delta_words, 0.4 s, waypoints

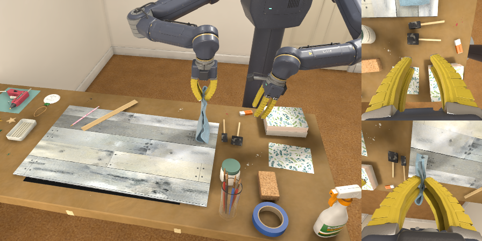R 81 648 901, 1 100 1, -99 1 12, 3. L 308 719 898, -26 97 3, 10 0 99, 42. Camera 1607, -1 65 76, 100 1 0

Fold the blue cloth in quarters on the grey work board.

R left 57 down 67 away 7 tipaway 0 close 2 L right 0 close 1
